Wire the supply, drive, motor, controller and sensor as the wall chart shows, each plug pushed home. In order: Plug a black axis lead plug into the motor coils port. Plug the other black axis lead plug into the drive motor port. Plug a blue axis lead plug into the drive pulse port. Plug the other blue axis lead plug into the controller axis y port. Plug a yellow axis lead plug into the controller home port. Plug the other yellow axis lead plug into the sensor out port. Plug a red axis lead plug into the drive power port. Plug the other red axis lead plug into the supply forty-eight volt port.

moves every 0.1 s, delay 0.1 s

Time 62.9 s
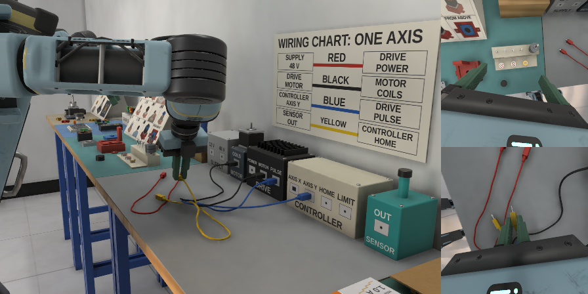C513 R473574495486594531591500542011e490505403 L411538589541591508517501401110e313502594

R522470484500516500500
R525481480500517500500
R526489478500518500500
R526496476500518500500
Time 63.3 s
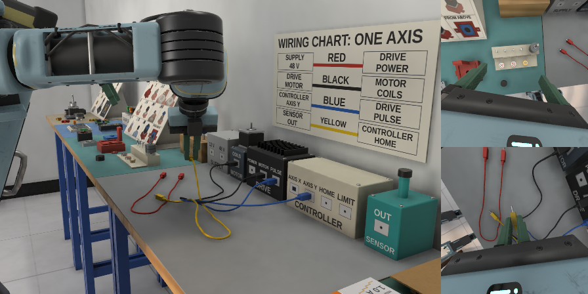C513 R482561488493594534598500519011e488498393 L411538589541591508517501401110e313502594

R528499474500518500500e494497475
R529500473500518500500e493496475
R529501473499518500500
R528501473499518500500
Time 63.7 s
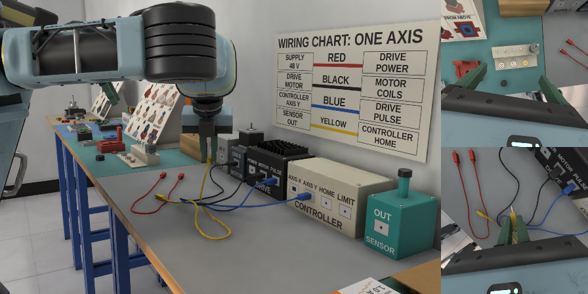C513 R494560477502594535600501492011e486497382 L411538589541591508517501401110e313502594

R528502473500518500500
R528502474500517499500
R529501475500517499500
R529501476500518500500
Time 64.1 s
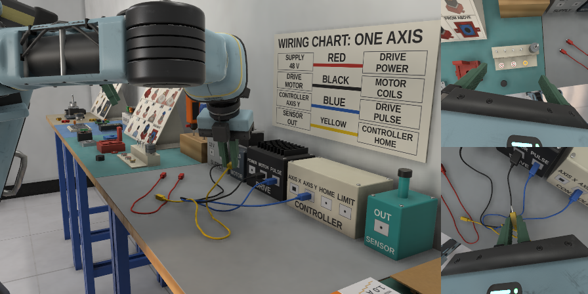C513 R506561465512594532594500466011e482499373 L411538589541591508517501401110e313502594

R529501474499518500500e495498489
R529502473499518500500e495498490
R529501473500518500500e495500490
R528501473500518499500e495501491
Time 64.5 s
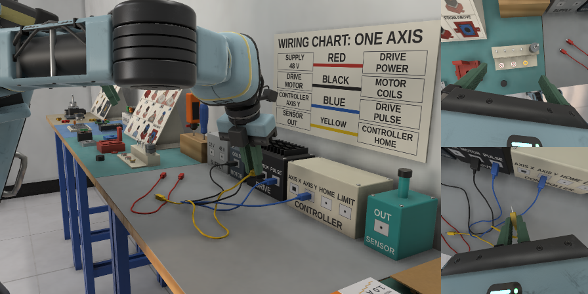C513 R518562454520594528581500442011e480499368 L411538589541591508517501401110e313502594

R528505475500518499500e497502494
R528508479500517500500
R527516486500516500500
R526521493500514499500
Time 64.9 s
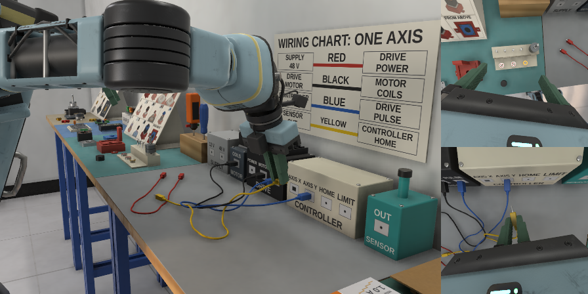C513 R531564443526594522563500422011e479500366 L411538589541591508517501401110e313502594

R521526500499510500500
R516526505500507500500
R514518507500504499500
R513509507500502499500
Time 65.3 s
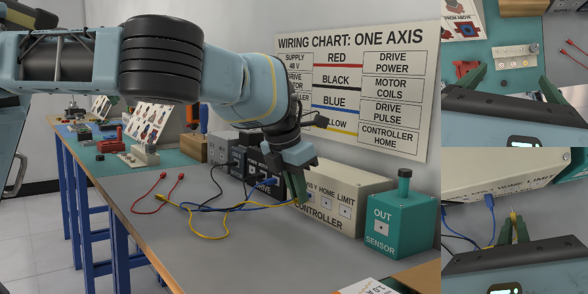C513 R540574443529594517549500413011e482503372 L411538589541591508517501401110e313502594

R509503506
R504502504
hold
R500500500
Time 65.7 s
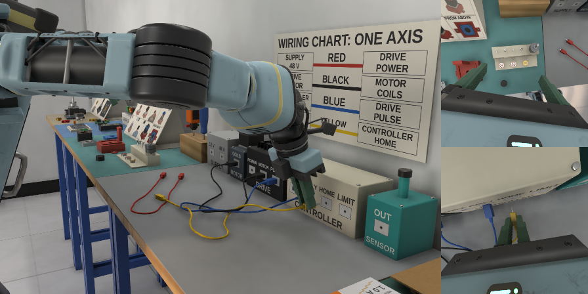C513 R544577445530594516547500412011e484505376 L411538589541591508517501401110e313502594

hold
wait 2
R502499499
R505498498
R506498499
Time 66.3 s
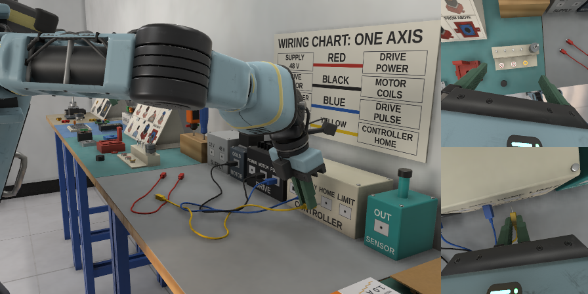C513 R545576445530594516547500412011e484505376 L411538589541591508517501401110e313502594

R505499501
R504500502e502497505
R504500502
R505499502
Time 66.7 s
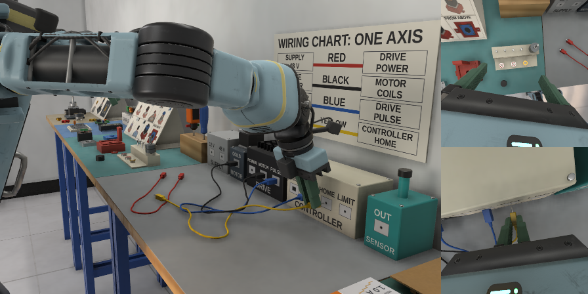C513 R547576445530594516547500412011e484505378 L411538589541591508517501401110e313502594

R504500501
R503500501
R503499501
R502499501
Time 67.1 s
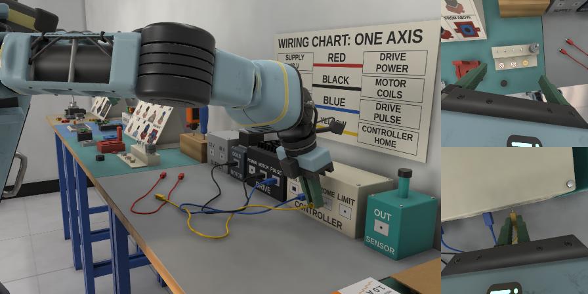C513 R548576446530594516547500412011e485504379 L411538589541591508517501401110e313502594

hold
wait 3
R503500502
R504500503
R505500503
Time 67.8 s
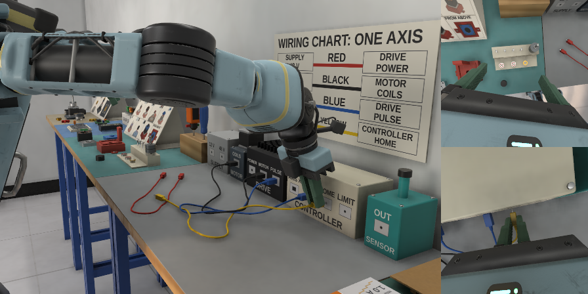C513 R549576446530594516547500412011e485505380 L411538589541591508517501401110e313502594

hold
R503500502
hold
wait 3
R505500503
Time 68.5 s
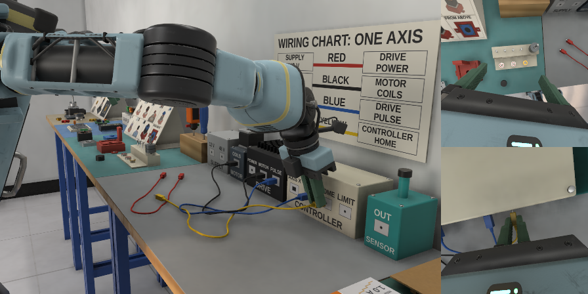C513 R549576446530594516547500412011e486505381 L411538589541591508517501401110e313502594

R508500504
R510499505
R511499506
hold
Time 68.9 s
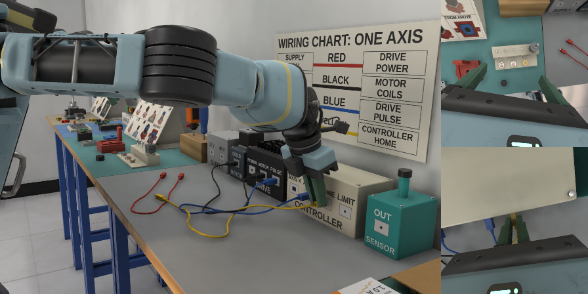C513 R550576447529595515548500412011e486505382 L410538589541591508517501401110e313502594

R507499504
R504499502
R501500500
R500499500
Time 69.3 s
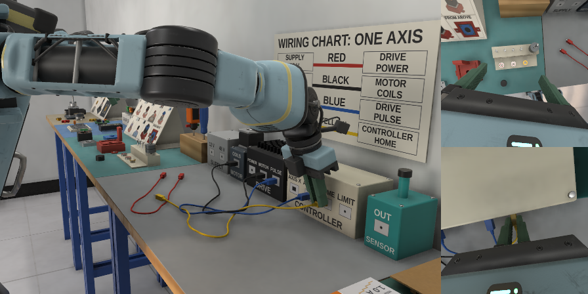C513 R551576447529594515547500412011e486505383 L411538589541591508517501401110e313502594

R500499500
hold
R500499500501500500516
hold
R500500500500500500500
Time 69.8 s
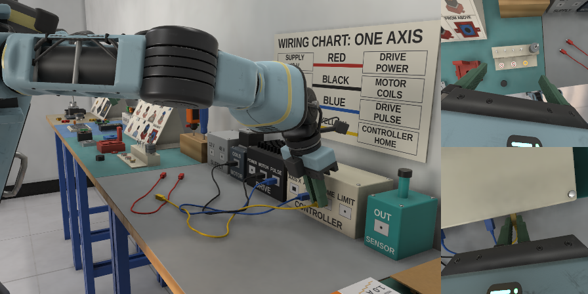C513 R551576447530594516547500412015e486505381 L411538589541591508517501401110e313502594

R499501500
hold
hold
hold
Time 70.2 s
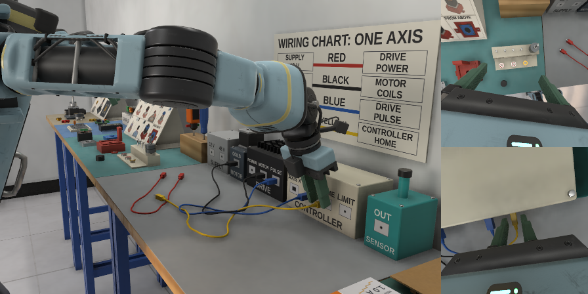C513 R550576447530594516547500412027e486505381 L411538589541591508517501401110e313502594

R495490497
R490480494
R484473493500498500500
R477471496500495500500e492485481
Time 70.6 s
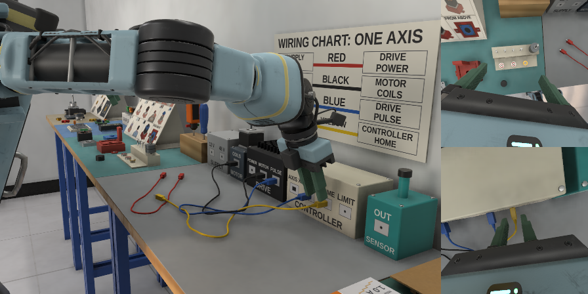C513 R547570445530594517548500412027e485503378 L411538589541591508517501401110e313502594

R471476502500490500500
R467483509500485501500
R467492514500483501500
R470496517500482500500
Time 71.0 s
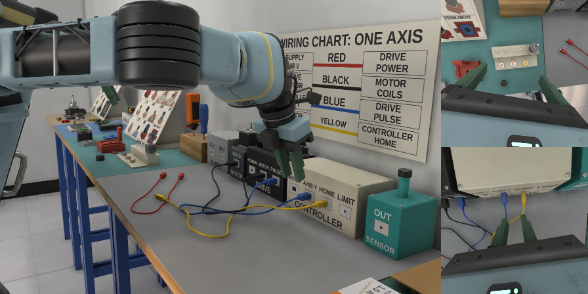C513 R535561447527594522562500422027e481499370 L411538589541591508517501401110e313502594

R472501518500481500500
R472501518500481500500
R472501517500482501500e501498502
R471500517500482501500e502497505
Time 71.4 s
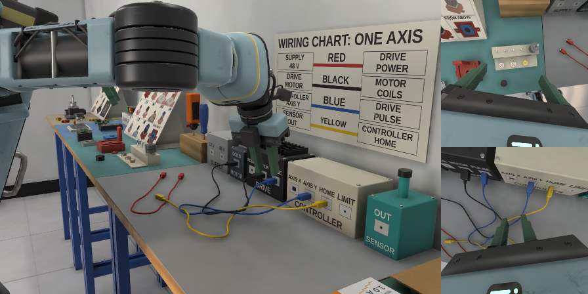C513 R522561454520594528581500442027e481499369 L411538589541591508517501401110e313502594

R471500517500481500500e502498505
R471501517500481500500
R471502516500482500500
R471501515500482500500
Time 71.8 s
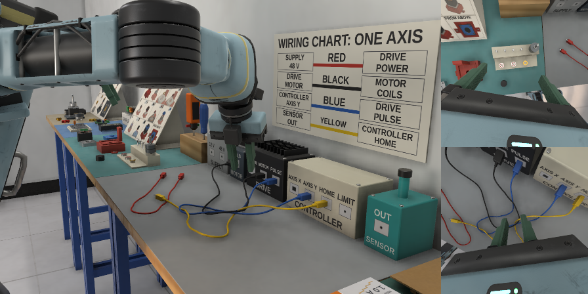C513 R510561462512594532594500467027e481498371 L411538589541591508517501401110e313502594

R471500516500482501500
R471500517500482501500
R470501516500481500500
R470502516500481500500
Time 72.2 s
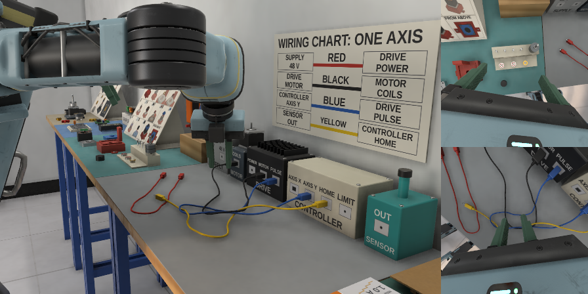C513 R497562469502594534600500494027e483499374 L411538589541591508517501401110e313502594

R470502515500482500500e505498514
R470501515500482500500e505497515
R471500515500482501500e505499516
R472501515500482501500e505501518
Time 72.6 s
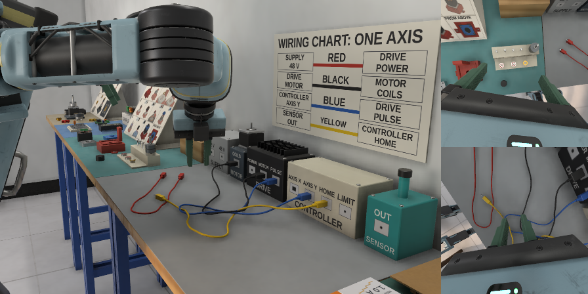C513 R484562475493594533598500522027e485499380 L411538589541591508517501401110e313502594

R472501515500481500500e505501519
R471501515500481500500e505501521
R471504515500482500500e505502523
R471508514500482500500e505504523
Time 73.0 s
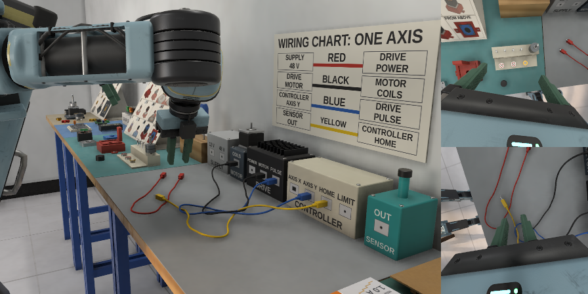C513 R472563482483594529588500548027e487499389 L411538589541591508517501401110e313502594

R475519513500484500500e504510523
R480528512500487500500e503515522
R489528507500493500500e502515513
R496524502500497501500e501513506
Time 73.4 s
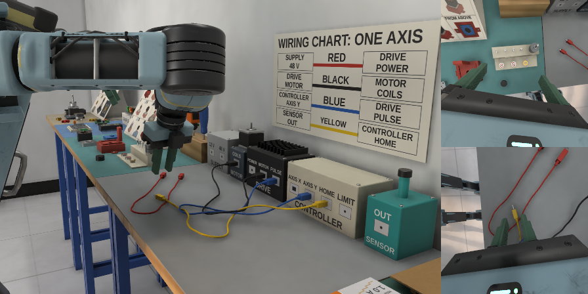C513 R462572487477594525575500566027e489503399 L411538589541591508517501401110e313502594

R500514500
R500506500
R500503499
hold
